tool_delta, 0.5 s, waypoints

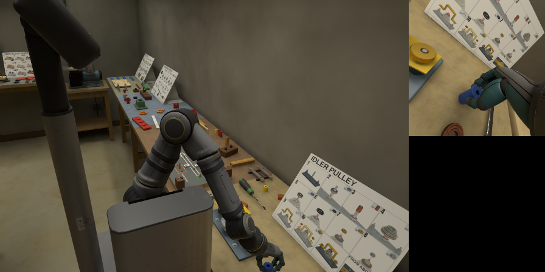R 208 714 591, 0 100 0, 99 0 15, 21, tips 13 21 104, 18 54 106, 3 56 105. Base. Camera 765, 1 42 91, 100 -2 0

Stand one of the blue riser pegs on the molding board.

R527506357500501498486t501510498i499494498m500497499 B500500500
